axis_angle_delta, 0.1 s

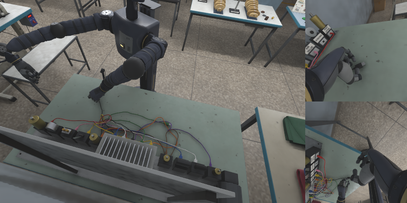R 656 -242 154, -24 91 -34, 9 -33 -94, 10, tips 18 29 107, 18 65 108, 6 43 74, -10 41 66, -22 40 59. L 445 21 18, -9 -24 -97, -92 39 -1, 13, tips 17 -27 106, 17 -67 108, 7 -43 75, -10 -40 66, -21 -39 60. Base. Camera 684 677 862, -46 -34 -82, -65 76 5

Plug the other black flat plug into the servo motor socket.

right position: 0.0 0.0 0.0; thumb: 0.0 0.0 -0.1; index: 0.0 0.1 0.0; middle: 0.0 0.0 0.0; ring: 0.0 0.0 0.0; little: 0.0 0.0 0.0
left position: 0.0 0.0 -0.1; rotation: 0.08 -0.66 -0.75 0.1; gripper: 1.3; thumb: 0.0 0.0 0.0; index: -0.1 0.0 0.0; middle: 0.0 0.0 0.0; ring: 0.0 0.0 0.0; little: 0.0 0.0 0.0
